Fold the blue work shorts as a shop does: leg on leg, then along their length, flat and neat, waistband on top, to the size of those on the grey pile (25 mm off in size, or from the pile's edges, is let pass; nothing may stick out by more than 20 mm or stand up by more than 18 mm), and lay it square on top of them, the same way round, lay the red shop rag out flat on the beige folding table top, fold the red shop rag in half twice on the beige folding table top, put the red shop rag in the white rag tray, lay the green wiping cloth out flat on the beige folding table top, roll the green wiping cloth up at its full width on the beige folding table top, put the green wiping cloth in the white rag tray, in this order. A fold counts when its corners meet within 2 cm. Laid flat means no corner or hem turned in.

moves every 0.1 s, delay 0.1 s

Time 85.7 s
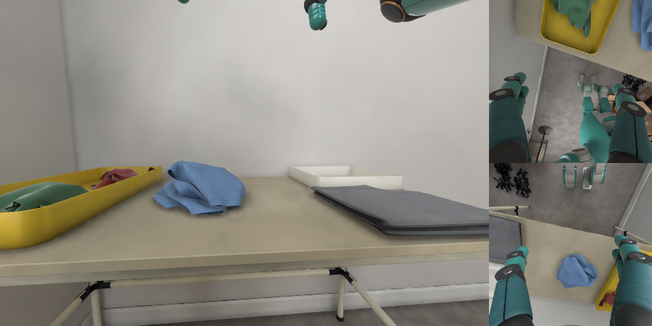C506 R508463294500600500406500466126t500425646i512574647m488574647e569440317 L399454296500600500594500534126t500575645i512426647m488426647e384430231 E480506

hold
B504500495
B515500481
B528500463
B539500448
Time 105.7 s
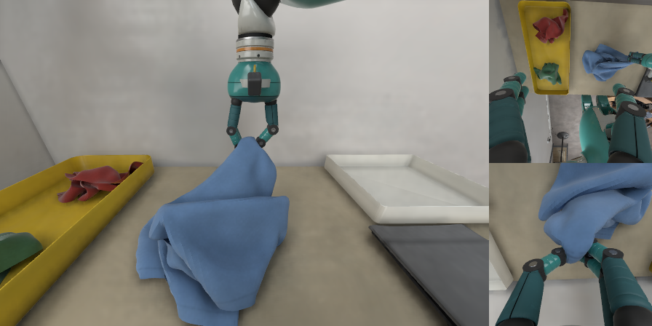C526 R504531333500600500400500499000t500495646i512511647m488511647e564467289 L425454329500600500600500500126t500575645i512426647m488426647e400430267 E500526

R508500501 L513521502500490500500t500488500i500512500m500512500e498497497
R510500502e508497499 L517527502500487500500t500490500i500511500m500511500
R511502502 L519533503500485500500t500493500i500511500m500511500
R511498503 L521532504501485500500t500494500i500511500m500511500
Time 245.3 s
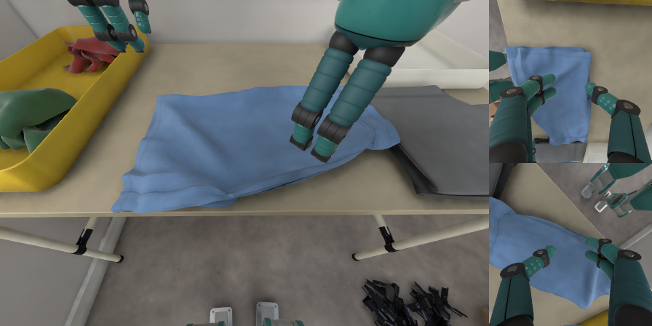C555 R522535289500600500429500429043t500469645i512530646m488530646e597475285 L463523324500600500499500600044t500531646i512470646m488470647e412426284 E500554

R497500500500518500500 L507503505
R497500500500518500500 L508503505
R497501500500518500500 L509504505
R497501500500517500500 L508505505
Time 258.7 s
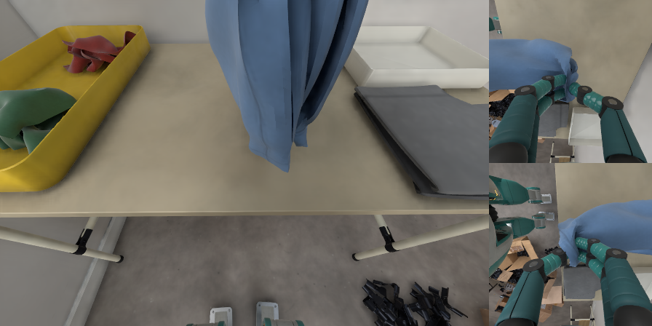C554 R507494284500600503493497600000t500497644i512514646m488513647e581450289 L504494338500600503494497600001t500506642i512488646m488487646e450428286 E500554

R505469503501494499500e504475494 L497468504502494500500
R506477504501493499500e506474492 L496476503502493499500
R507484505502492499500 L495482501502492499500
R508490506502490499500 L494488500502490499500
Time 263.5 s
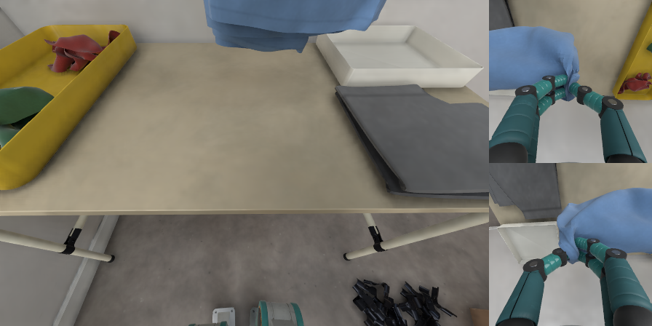C554 R541477335500598517400500499000t500498644i512513646m488512647e597441281 L488476334500598517400501499001t500506642i512488646m488488646e435404273 E500554

B499468499
B499466499
B499465500
B499464500
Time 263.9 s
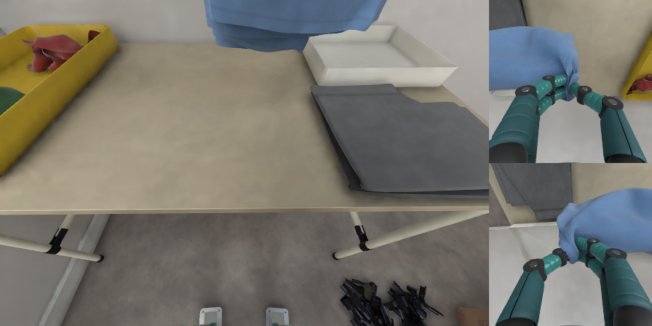C554 R545474331500599517400500499000t500498644i512513646m488512647e599438277 L492473331500598517400500499001t500506642i512488646m488488646e437401269 E500554

B499463500
B499462500
B499462500
B499463500
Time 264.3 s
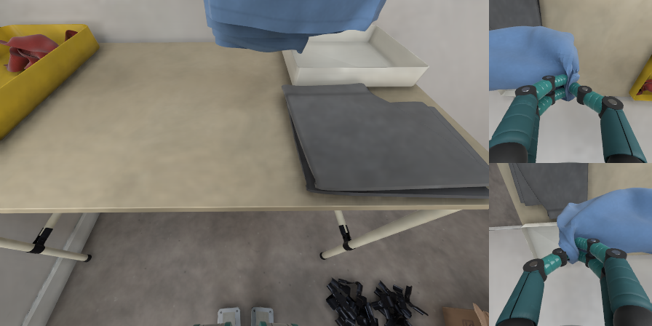C555 R544470330500599517400500499000t500498644i512513646m488512647e599434277 L491469330500598517400500498001t500506642i512488646m488488646e437397267 E500554

B499464500
B499465500
B499467499
B499470499
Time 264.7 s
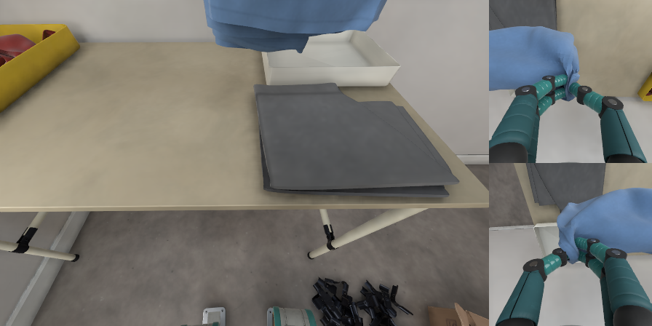C554 R545472334500599517400500500000t500498644i512513646m488512647e599436280 L492471334500598517400500500001t500506642i512488646m488488646e437399273 E500554

B499472500
B499474500
B499477500
B499481500
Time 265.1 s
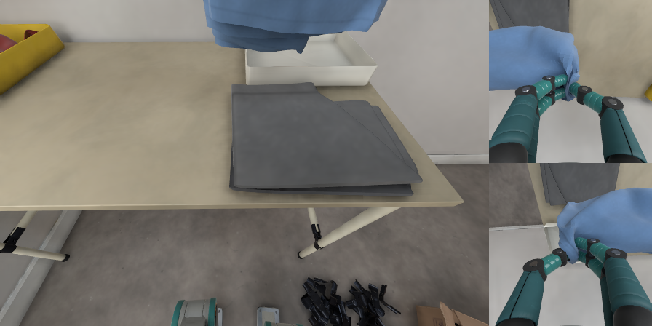C554 R545475336500599517400500499000t500498644i512513646m488512647e600439283 L492475336500598517400500499001t500506642i512488646m488488646e438402274 E500554

B500484500
B500488500
B500492500
B500496500
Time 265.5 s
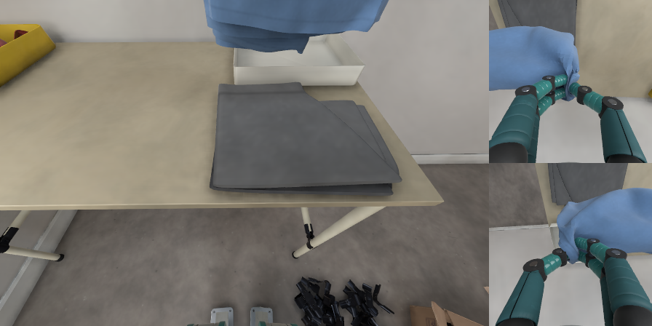C554 R540476332500599517400500500000t500498644i512513646m488512647e596440278 L487475332500598517400500500001t500506642i512488646m488488646e434403271 E500554

hold
hold
hold
E499497
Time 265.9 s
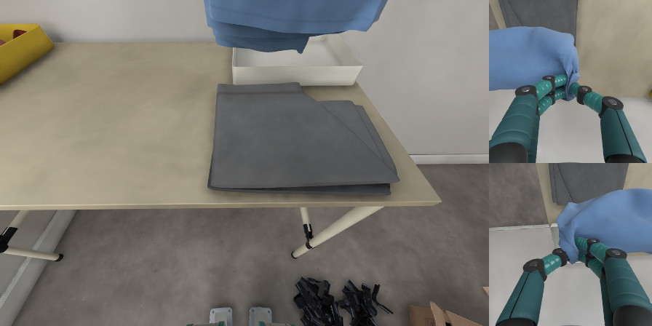C554 R540476332500599517400500500000t500498644i512513646m488512647e596440278 L487475332500598517400500500001t500506642i512488646m488488646e434403271 E500554

E491479
E478450
E465423
E460411
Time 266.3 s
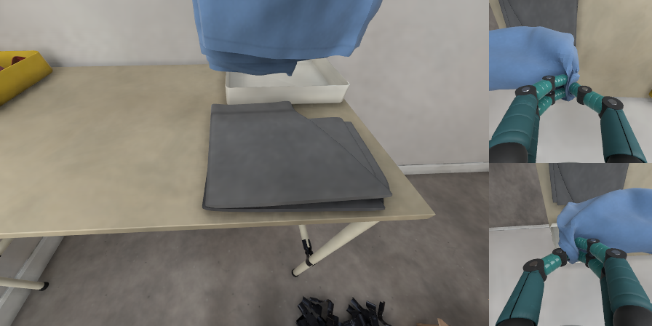C549 R539476330499599517400500496000t500498644i512513646m488512647e597440278 L486475328500598517400500496001t500506642i512488646m488488646e436403265 E497547

E465422
E478450
hold
hold
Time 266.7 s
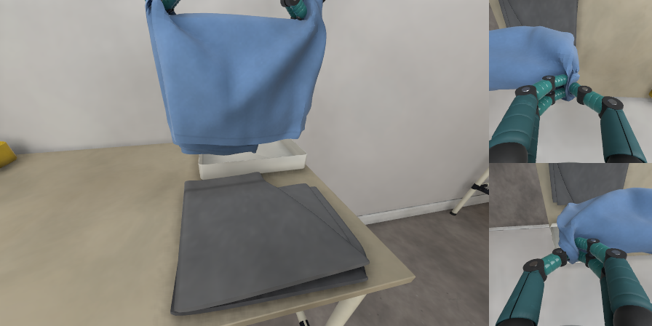C530 R526487335496599517402500481000t500498644i512513646m488512647e592451293 L474486325497598517402500481001t500506642i512488646m488488646e434414255 E489530

hold
hold
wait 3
R500500502500500502500 L499500501501500498500
R500500503499499504500 L499500503501501496500
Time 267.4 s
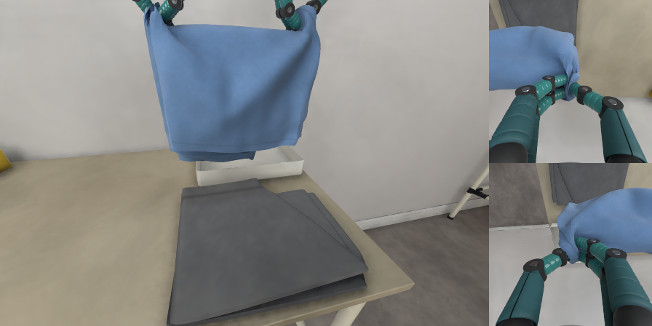C529 R525487336496599517402500480000t500498644i512513646m488512647e591451294 L473487325497598517402500479001t500506642i512488646m488488646e434414254 E489529

R500501505499498506500 L498501505501501494500
R500501507499498508500 L497501506502501492500
R501501508499498510500 L497501507503502491500
R501501509499498510500 L497501508503502490500
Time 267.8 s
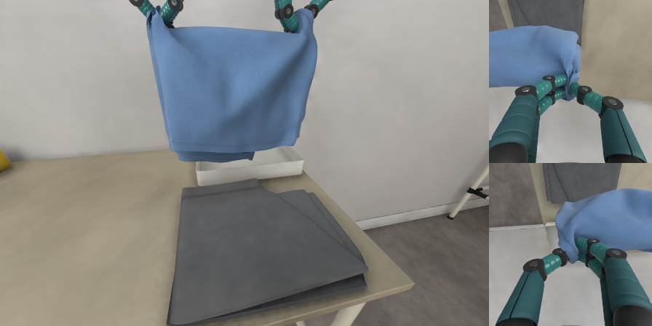C529 R525488338487598515403491478000t500498644i512513646m488512647e594454294 L472487327506598519402510481000t500506642i512488646m488488646e429416254 E489529

R500501509498498510500 L497502508502502490500
R499501509498498511500 L496502508502502490500
R500502508499498511500 L496502507503502490500
R500502508499498510500 L497502506503502490500
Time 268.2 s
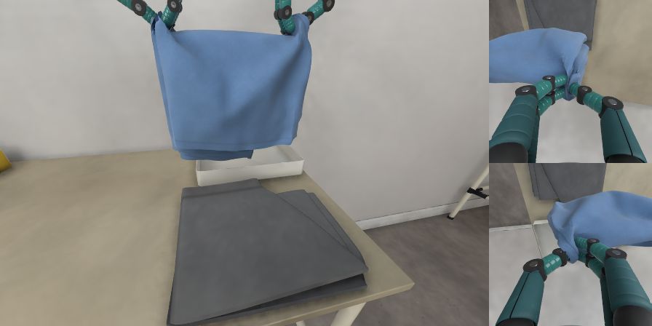C529 R524488342471595512406475475000t500498644i512513646m488512647e598458293 L471488331521595522404525485000t500505642i512488646m488488646e421421254 E489529

R500501509498498510500 L497502507503502489500
R500502509498498510500 L496502509503502489500
R500502508499498511500 L496501509502502490500
R500501508499498511500 L497501508502502490500
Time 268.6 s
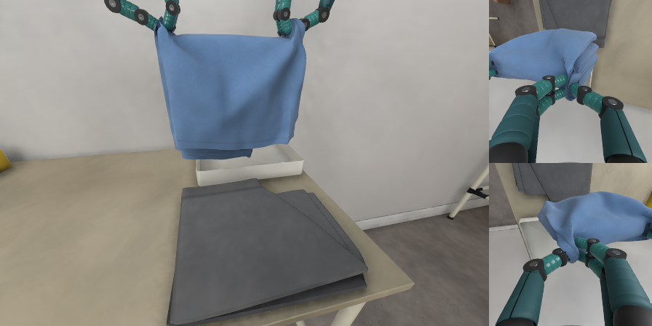C529 R524489345457590508412460473000t500498644i512513646m488512647e600462293 L470489334537589526409540489000t500505642i512488646m488488646e413426254 E489529

R501501508499498510500 L497502507503501490500
R500502508498498510500 L496502507503501490500
R499502508498498511500 L496502507503502490500t500480488
R499502508499498511500 L496502508503502490500
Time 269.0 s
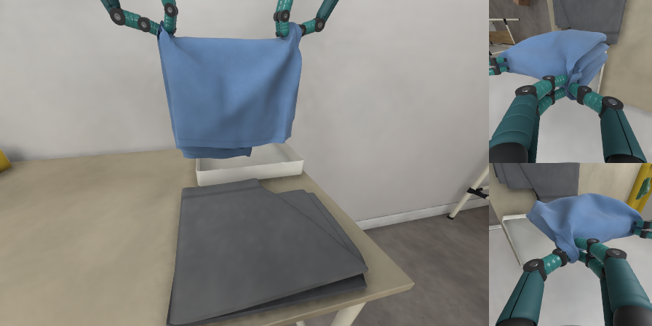C529 R523490349443582505421446472000t500498644i512513646m488512647e602467292 L469490338550582528416554493000t500505642i512488646m488487646e407433255 E489529

R499502508499498510500 L497503507502502490500
R500502507499498508500 L498502507502502491500
R500501506499499507500 L498501506502502493500
R501500504499499505500 L498500504502501495500
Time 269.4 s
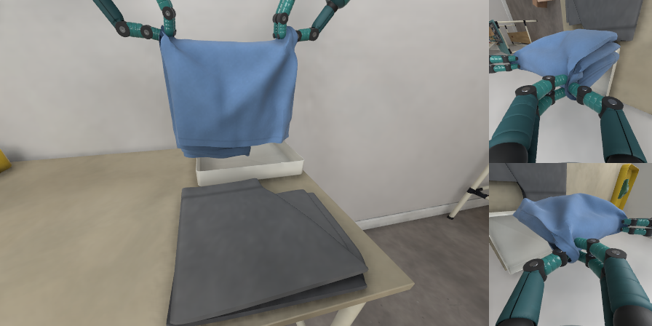C529 R523491352431572501431434471000t500498644i512513646m488512647e602472293 L468491341562573529424565498000t500505642i512488646m488487646e402441255 E489529

R501501502 L499500501501500497500
R500500500500500501500 L500500500
hold
hold
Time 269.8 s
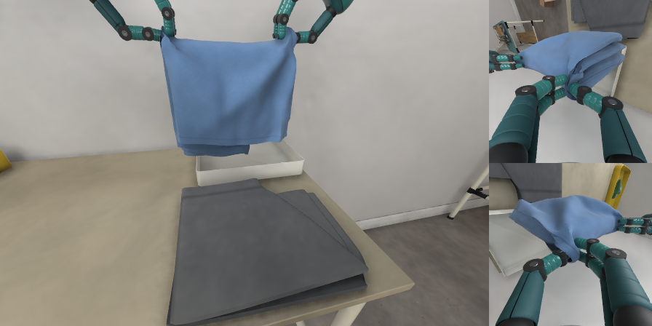C529 R523491354427569500434431471000t500498644i512513646m488512647e601474293 L468491342566569530428569499000t500505642i512488646m488487646e401444256 E489529

hold
hold
hold
R500499499
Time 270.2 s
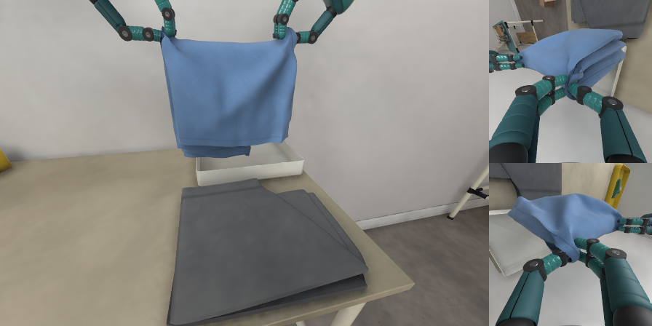C529 R523491354427569500434431471000t500498644i512513646m488512647e601474293 L468491342566569530428569499000t500505642i512488646m488487646e401444256 E489529

hold
hold
hold
hold
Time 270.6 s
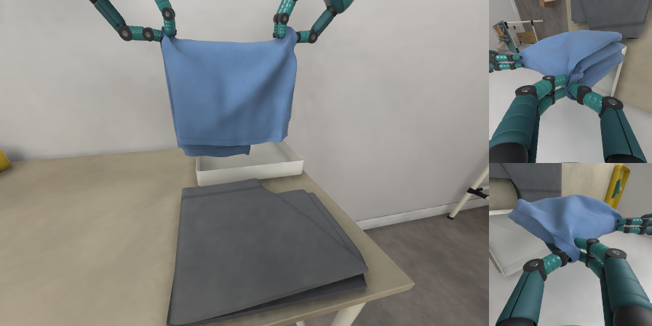C529 R523491353427569500434431471000t500498644i512513646m488512647e602474293 L468491342566569530428569499000t500505642i512488646m488487646e401444256 E489529

hold
hold
hold
R500505499e502499499 L499505499
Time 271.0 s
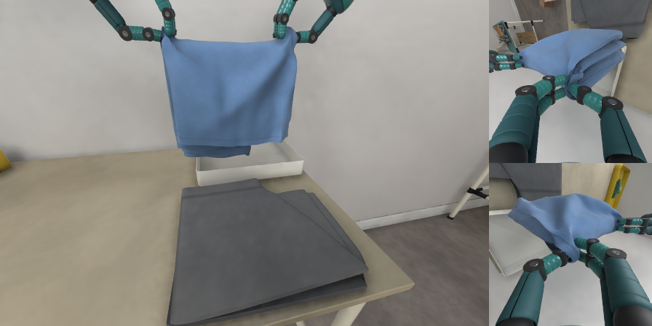C529 R523491353427569500434431471000t500498644i512513646m488512647e602474293 L468491342566569530428569499000t500505642i512488646m488487646e401444256 E489529

R501512499 L499512499
R502517499 L500518498
R502521498 L501522497
R503524497 L501524496
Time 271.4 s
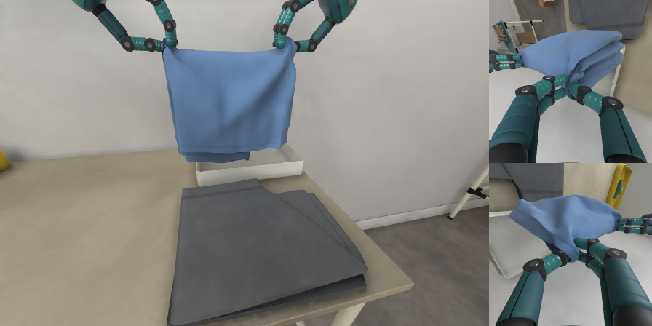C529 R523496353427569500434431471000t500498644i512513646m488512647e603476292 L468496342566569529428569499000t500505642i512488646m488487646e400446256 E489529

R503525495 L501525495499500499500
R503525494 L501525493
R503525493500499500500 L502525492
R504525491e510509493 L502525489
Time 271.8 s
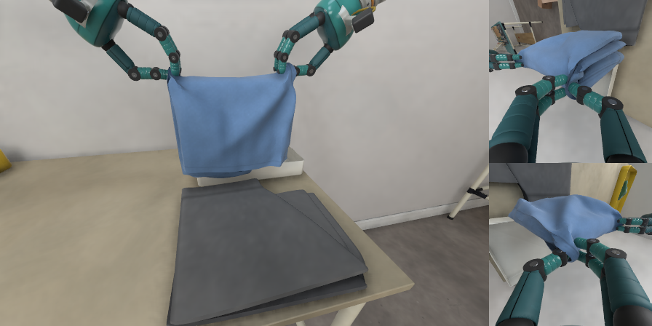C529 R524507351427569500434431471000t500498644i512513646m488512647e606482290 L468507339566569529428570499000t500505642i512488646m488487646e399451256 E489529

R504524487 L503524486
R504520482 L504520483
R505514480 L504515481
R505510477 L504511477500501500500
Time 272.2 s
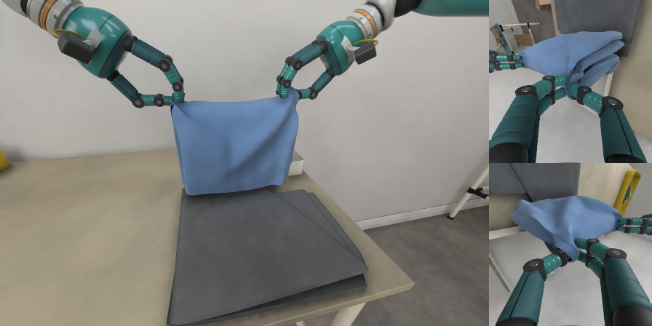C529 R526517345427569500434431470000t500498644i512513646m488512647e611486286 L470517334566569529428570499000t500505642i512488646m488487646e396454255 E489529

R506508474 L505508475
R505507473 L505506474
R505507473 L505507473
R505509474 L506508474
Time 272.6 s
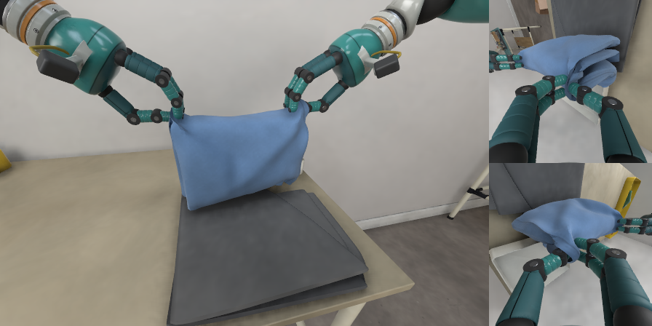C529 R528521335428569500434431470000t500498644i512513646m488512647e620487279 L472521323566569529428569499000t500505642i512488646m488487646e392452251 E489529

R505511476e515496486 L505510475
R504513477 L504512477
R504515478 L504514478
R504516479 L505515478
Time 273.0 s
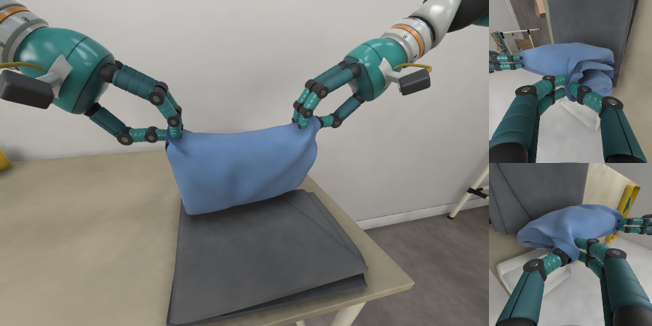C529 R530526324428569500434431470000t500498644i512513646m488512647e626486272 L474526312566569529428570499000t500505642i512488646m488487646e390449248 E489529

R505518479 L505517479
R505519478 L505519479
R505519479 L505520479
R504519480 L505519479
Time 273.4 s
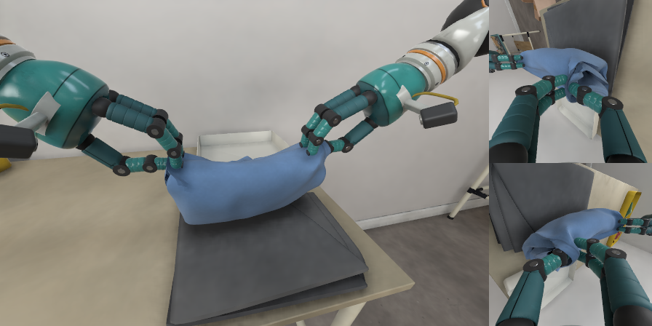C529 R532534314427569500434431470000t500498644i512513646m488512647e631487266 L476534303567569529428570500000t500505642i512488646m488487646e391448248 E489529

R504518480 L504518478
R505517480 L503517478
R505517480 L503516479
R505517480 L504517480
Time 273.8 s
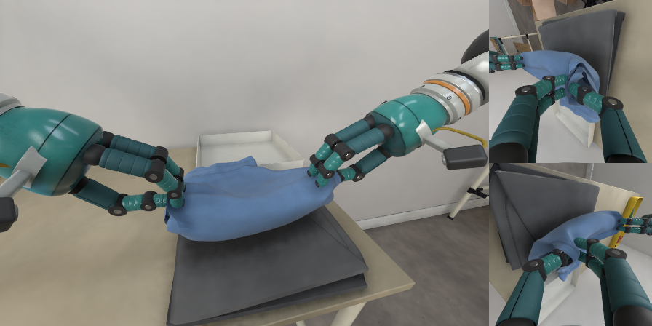C529 R534542305427569500434431471000t500498644i512513646m488512647e635487261 L478542293567569529428570500000t500505642i512488646m488487646e394448251 E489529

R505517481 L504518480
R504518481 L505519480
R503519482e504500493 L505519481
R504519483 L504518483
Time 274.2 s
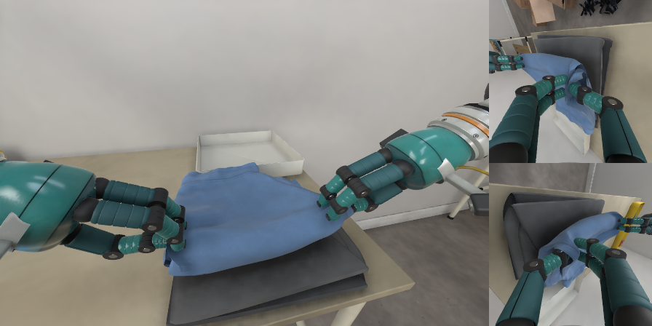C529 R536550296427569500434431470000t500498644i512513646m488512647e637488256 L480550284567569529428570500000t500505642i512488646m488487646e397450255 E489529

R504518485 L502516485
R503514487 L502514488
R501510491 L502511491e501511503
R501506495 L501506495
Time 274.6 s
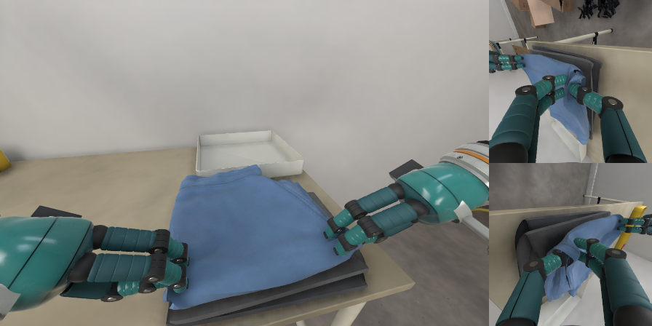C529 R537557290427569500434430470000t500498644i512513646m488512647e638489253 L482557278567569529428570499000t500505642i512488646m488487646e400455259 E489529

hold
hold
hold
R501501501t500521486i500481492m500478490 L499502500t500483490i500518491m500518492e497504498
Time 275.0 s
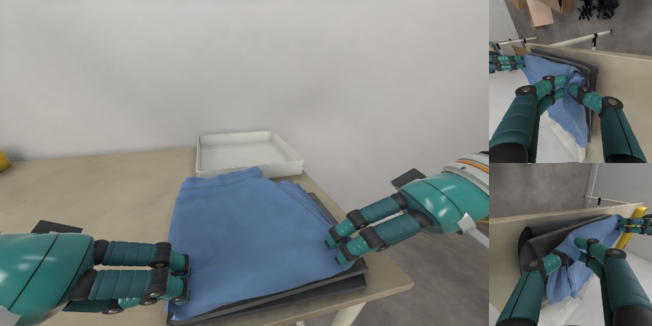C529 R538559289427569500434431470000t500498644i512513646m488512647e639490252 L482559277567569529428570500000t500505642i512488646m488487646e400457259 E489529

R502503501t500504494i500493496m500491495 L498504500t500497497i500507496m500507496
R502502500t500485500i500506500m500506499 Lt500514503i500493500m500494500
Rt500478502i500511501m500512500 Lt500519504i500488501m500489501
Rt500477503i500514502m500515501 Lt500521504i500487501m500487501
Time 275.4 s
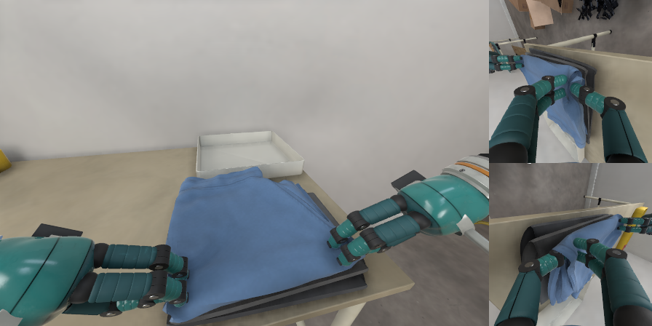C529 R538560289427569500434431470004t500491643i512513645m488513645e639490252 L481560277567569528428570500008t500511643i512486646m488486645e399459259 E489529

Rt500485502i500509501m500510501 Lt500517502i500491501m500491501
Rt500491500m500503500 Lt500509501i500497500m500496500
Ri500501500 Lt500503500m500499500
Rt500493501 Lt500497500m500501500
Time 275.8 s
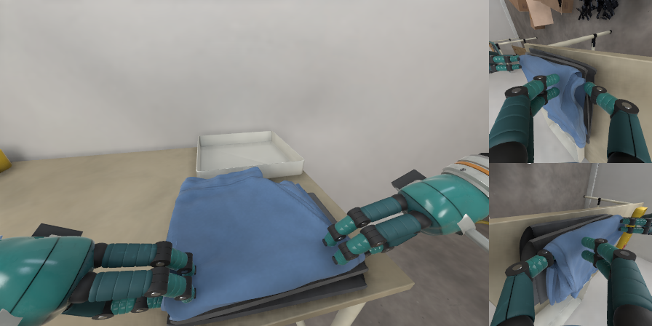C529 R538560289427569500435430470031t500476644i512524647m488524647e639490252 L481560277567569528428570499037t500530646i512476647m488475646e399459259 E489529

Ri500499500 Lt500496500
Rt500493502 Lt500496500
hold
hold
R506502502 L497500499
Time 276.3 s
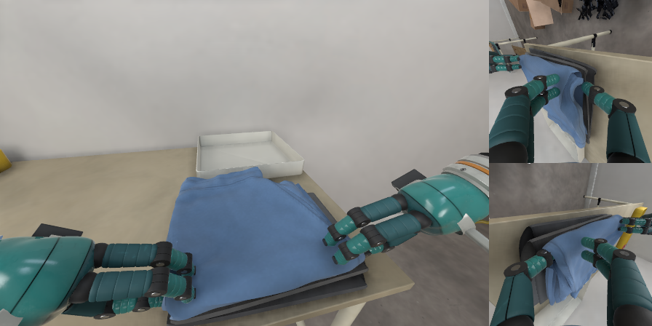C529 R538559289427569500435430470031t500475645i512524647m488524646e639490252 L481560277567569528428570499032t500525646i512476647m488476646e399459259 E489529

R511501503t500493502 L493500498
R516501503 L490499497
R519500503 L487497497
R519499504 L485496497
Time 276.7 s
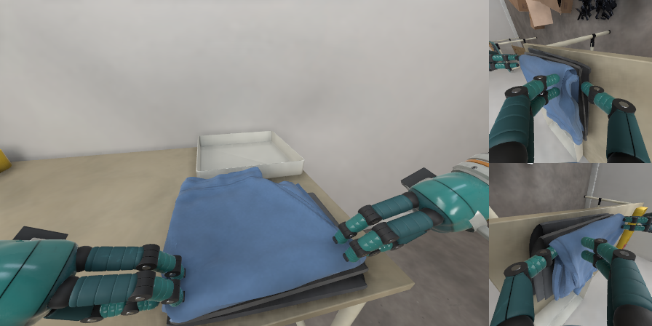C529 R543559290427569500435430470033t500474645i512524647m488524646e640489250 L478559276567569528428570499032t500525646i512476647m488476647e396459256 E489529

R520498505 L484496497
R519495504t500497501 L483493497
R516491503t500504499 L482489496
R513487502t500506499 L483486496
